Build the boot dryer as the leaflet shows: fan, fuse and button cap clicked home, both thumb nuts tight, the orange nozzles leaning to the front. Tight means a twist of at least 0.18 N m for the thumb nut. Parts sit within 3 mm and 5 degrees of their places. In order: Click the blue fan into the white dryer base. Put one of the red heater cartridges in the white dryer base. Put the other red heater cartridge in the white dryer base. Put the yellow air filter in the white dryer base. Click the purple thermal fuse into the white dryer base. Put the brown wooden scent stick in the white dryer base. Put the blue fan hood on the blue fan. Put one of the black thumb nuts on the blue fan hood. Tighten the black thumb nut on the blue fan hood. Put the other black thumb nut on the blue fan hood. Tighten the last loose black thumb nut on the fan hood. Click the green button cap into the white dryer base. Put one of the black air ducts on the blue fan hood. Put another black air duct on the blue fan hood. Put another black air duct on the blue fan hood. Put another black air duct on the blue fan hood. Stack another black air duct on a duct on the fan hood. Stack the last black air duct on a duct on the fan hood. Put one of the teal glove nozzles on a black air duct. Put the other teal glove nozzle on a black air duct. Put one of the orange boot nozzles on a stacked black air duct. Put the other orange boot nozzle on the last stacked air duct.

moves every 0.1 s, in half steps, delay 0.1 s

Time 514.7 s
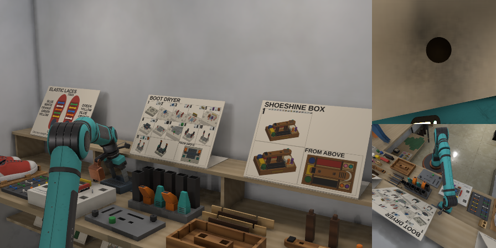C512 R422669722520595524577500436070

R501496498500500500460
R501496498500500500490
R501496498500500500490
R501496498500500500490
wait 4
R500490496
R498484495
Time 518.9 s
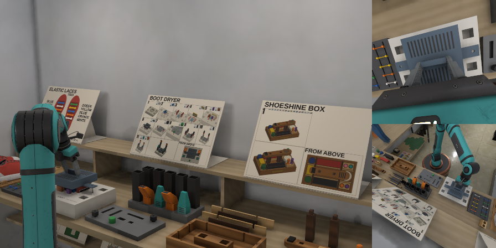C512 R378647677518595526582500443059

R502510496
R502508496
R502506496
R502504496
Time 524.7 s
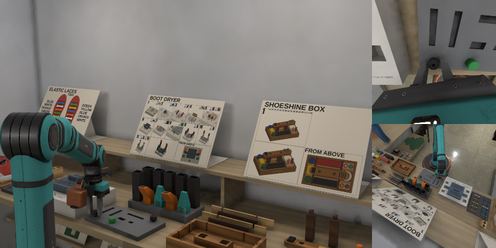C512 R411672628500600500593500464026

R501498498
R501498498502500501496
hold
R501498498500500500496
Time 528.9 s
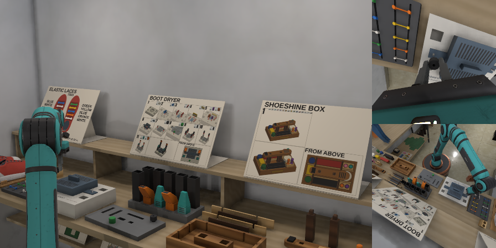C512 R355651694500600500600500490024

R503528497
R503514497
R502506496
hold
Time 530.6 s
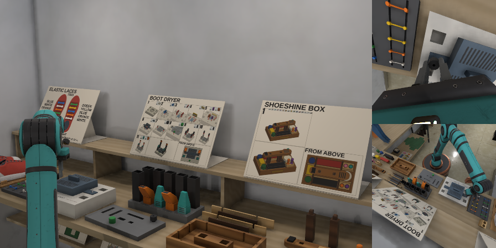C512 R356656694500600500600500490024

R502504496
R501506498
R501506498
R501506498
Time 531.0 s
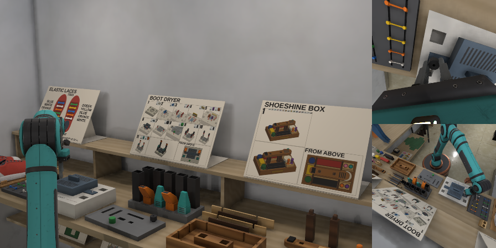C512 R356658694499600500600501490024

hold
R502500496
hold
hold
hold
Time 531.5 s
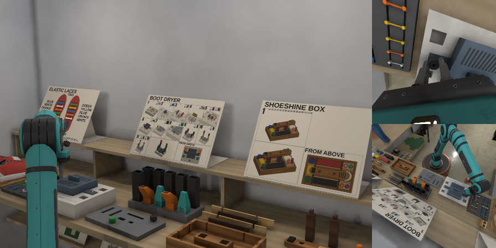C512 R356659693499600500600501490024

R501498498
R501500498
R501504498
R501504498501500498500
R501504498
R501502498
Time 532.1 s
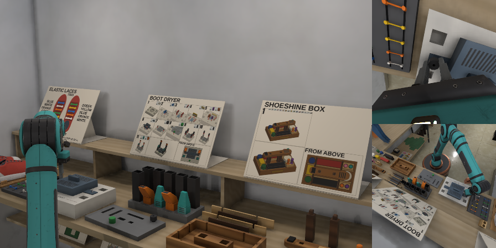C512 R356659694499600500600501490024

hold
hold
R501502498500520500500
R501502498500542500500
R501502498500574500500
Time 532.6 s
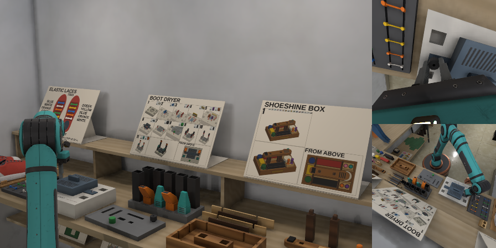C512 R356659694500600500598500480024

R501502498500594500500
R501502498500610500500
R502502496499614502500
R502502496499614502500
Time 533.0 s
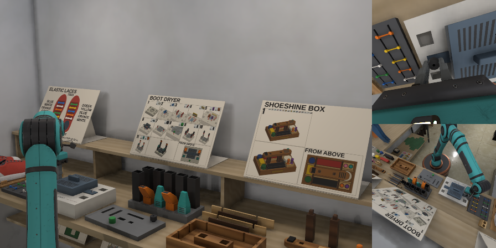C512 R355659694500600500569500427024

R502502496499614502500
R502502496500614500500
R502502496500614500500
R502502496500614500500
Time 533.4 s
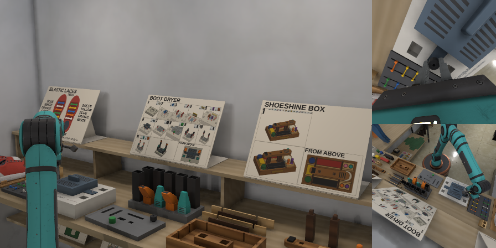C512 R355660694500600500506500400024

R502502496499612502500
R502502496500596500500
R502502496500574500500
R502502496500544500500
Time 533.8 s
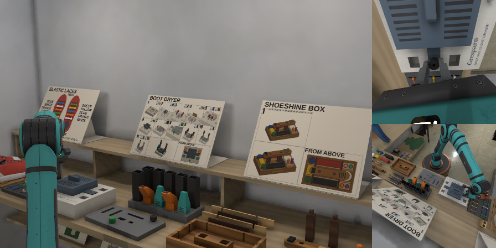C512 R355660694500600500449500414024

hold
hold
hold
R502502496500518500500
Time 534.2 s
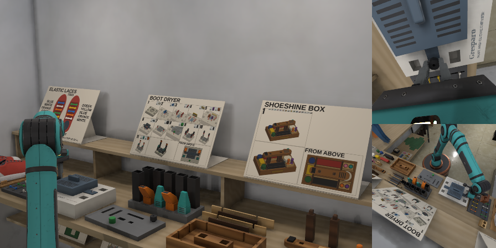C512 R355660694500600500442500419024

R502502496500538500500
R502502496500568500500
R502502496500588500500
R502502496500600500500
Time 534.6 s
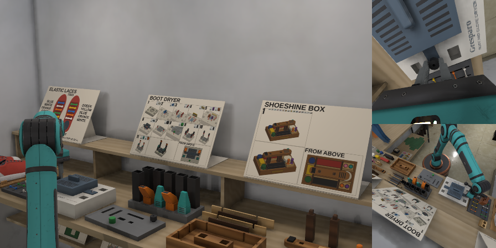C512 R356660694500600500418500443024

R502502496500604500500
R502502496500604500500
R502502496500604500500
R502502496500604500500
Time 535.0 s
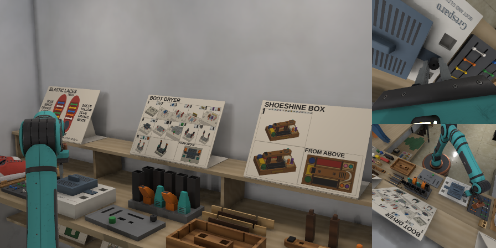C512 R356660694500600500401500510024

R502502496500606500500
R502502496500606500500
R502502496500602500500
R502502496500588500500
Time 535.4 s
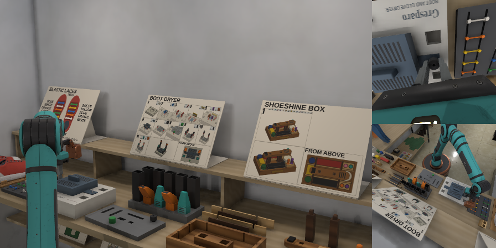C512 R356660694500600500421500561024

R502502496500568500500
R502502496500540500500
hold
hold
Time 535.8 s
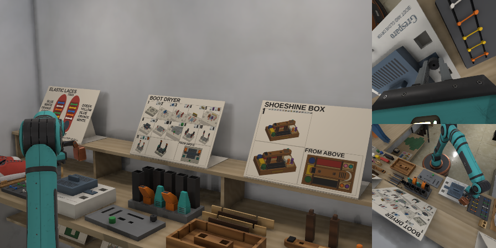C512 R356660694500600500443500582024

hold
R502502496500520500500
R502502496500542500500
R502502496500572500500
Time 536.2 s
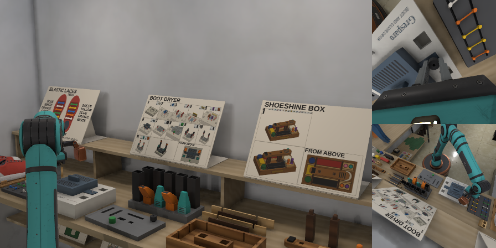C512 R356660694500600500452500588024

R502502496500592500500
R502502496500606500500
R502502496500612500500
R502502496499612502500
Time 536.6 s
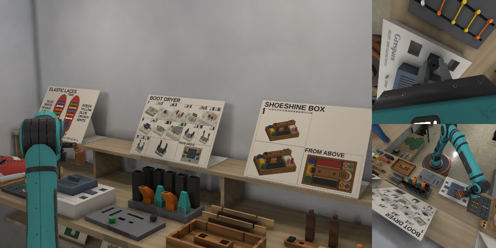C512 R356660694500600501518499598024

R502502496499612502500
R502502496499612502500
R502502496497610501500
R502502496497594501500
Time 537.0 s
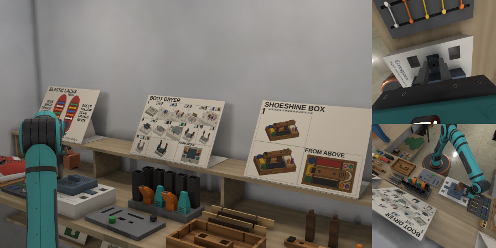C512 R356660694500600501570499571024

R502502496497572501500
R501500498500542500500
R501500498500520500500
hold
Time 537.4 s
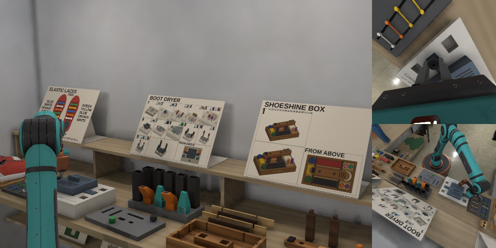C512 R356660694500600500589500545024

hold
hold
R502498496
R502496496
R503494497
R503492497
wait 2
R502494496500500500515
R502496496500500500512
hold
